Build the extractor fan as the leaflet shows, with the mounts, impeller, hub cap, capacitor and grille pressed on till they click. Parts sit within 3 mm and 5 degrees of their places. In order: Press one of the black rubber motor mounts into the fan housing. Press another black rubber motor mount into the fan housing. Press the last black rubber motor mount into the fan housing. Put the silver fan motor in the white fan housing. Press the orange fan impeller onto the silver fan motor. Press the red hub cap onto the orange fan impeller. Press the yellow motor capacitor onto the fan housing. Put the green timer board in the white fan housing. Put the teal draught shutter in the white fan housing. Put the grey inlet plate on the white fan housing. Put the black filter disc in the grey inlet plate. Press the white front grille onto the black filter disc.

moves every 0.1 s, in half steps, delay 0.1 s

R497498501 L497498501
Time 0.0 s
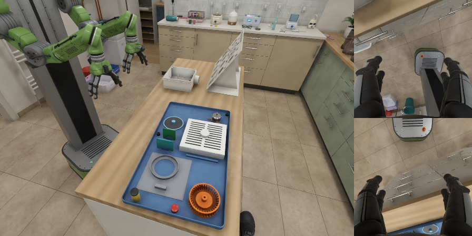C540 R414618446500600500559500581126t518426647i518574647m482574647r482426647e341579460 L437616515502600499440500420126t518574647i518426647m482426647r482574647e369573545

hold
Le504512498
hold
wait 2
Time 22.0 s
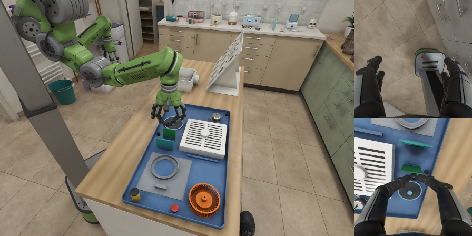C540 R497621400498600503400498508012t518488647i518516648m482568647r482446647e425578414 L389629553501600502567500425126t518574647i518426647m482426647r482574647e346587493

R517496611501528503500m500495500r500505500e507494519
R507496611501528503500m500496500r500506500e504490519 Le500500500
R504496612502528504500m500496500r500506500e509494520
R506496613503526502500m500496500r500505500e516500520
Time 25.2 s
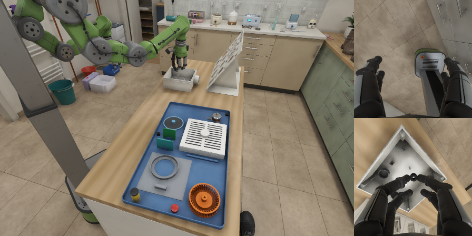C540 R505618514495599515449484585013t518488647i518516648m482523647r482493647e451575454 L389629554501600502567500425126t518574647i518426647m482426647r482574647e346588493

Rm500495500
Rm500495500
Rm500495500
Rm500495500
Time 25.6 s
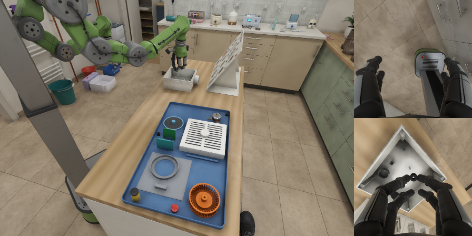C540 R505618514495599515449484585013t518488647i518516648m482518647r482496647e451575454 L389629554501600502567500425126t518574647i518426647m482426647r482574647e346588493

Rm500495500
Rm500495500
Rm500495500
Rm500494500
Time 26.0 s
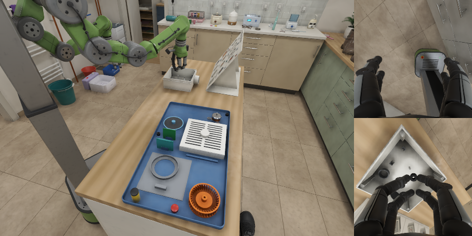C540 R505618514495599515449484585013t518488647i518516648m482512647r482496647e451575454 L389629554501600502567500425126t518574647i518426647m482426647r482574647e346588493

Rm500494500
Rm500494500
R497498498t500505498i500494498m500496498r500504498
Rt500508497i500489496m500492496r500510496
Rt500511495i500484493m500488493r500515493
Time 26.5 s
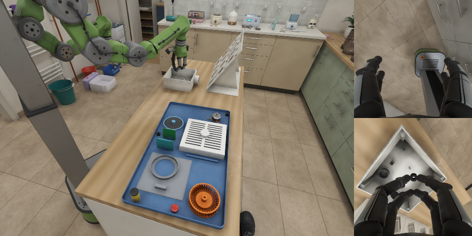C540 R505618514495599515449484585012t518488647i518516648m482508647r482495647e451575454 L389629554501600502567500425126t518574647i518426647m482426647r482574647e346588493

Ri500483493m500487493
hold
R498502499498500499500i500484494
R497526501492502495500
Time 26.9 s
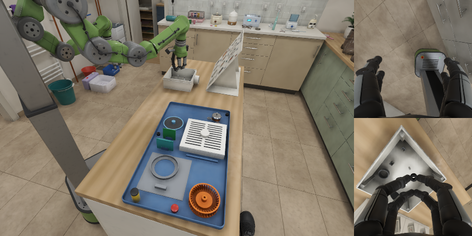C540 R505618514495599515449485585010t518489647i518515647m482508646r482496646e451575454 L389629554501600502567500425126t518574647i518426647m482426647r482574647e346588493

R496552502483502489500
R496566502481502488500
R498560503485500490500
R499536502492500495500
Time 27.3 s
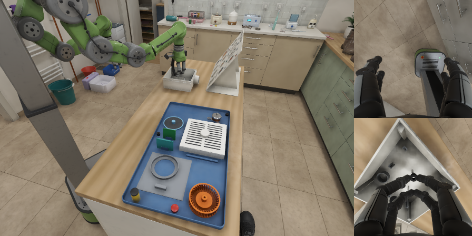C540 R505630515501600503449498586010t518489647i518515647m482508646r482496646e449578457 L389629554501600502567500425126t518574647i518426647m482426647r482574647e346588493

R498512499
hold
R498498496501500498500
hold
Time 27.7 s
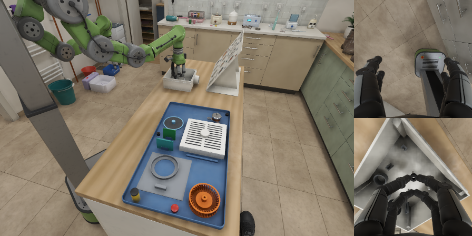C540 R505632515502600502449499586010t518489647i518515647m482508646r482496646e448578457 L389629554501600502567500425126t518574647i518426647m482426647r482574647e346588493

hold
R499504497
R500510496
R500516496
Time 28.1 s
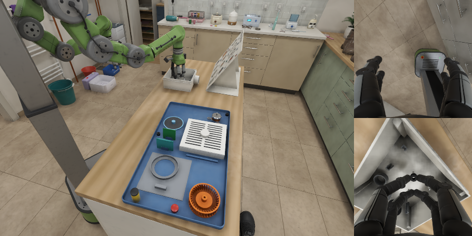C540 R505633514503600502449500586010t518489647i518515647m482508646r482496646e448579457 L389629554501600502567500425126t518574647i518426647m482426647r482574647e346588493

R499518497
R498524499
R498526499
R498518499
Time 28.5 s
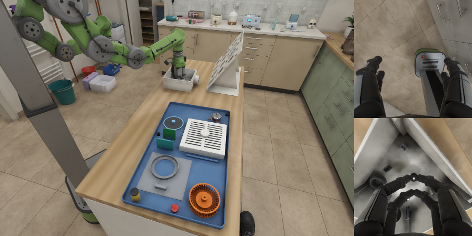C540 R505637514502600502449500586010t518489647i518515647m482508646r482496646e448580457 L389629554501600502567500425126t518574647i518426647m482426647r482574647e346588493

hold
hold
hold
Rt500505498i500492497m500494497r500507497
Rt501500500i500499500m500499500r500501500
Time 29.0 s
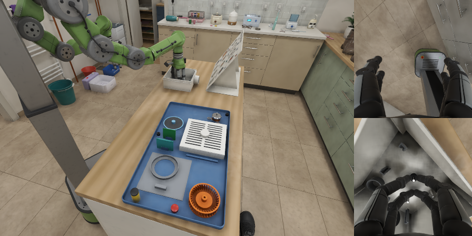C540 R505639514503600502449499586010t518489647i518515647m482508646r482496646e448580457 L389629554501600502567500425126t518574647i518426647m482426647r482574647e346588493

Rt500499500i500501500m500501500r500499500
Rt500499500i500502500m500501500r500498500
Rt500498500i500502500m500502500r500498500
Rt500497500i500503500m500502500r500497500
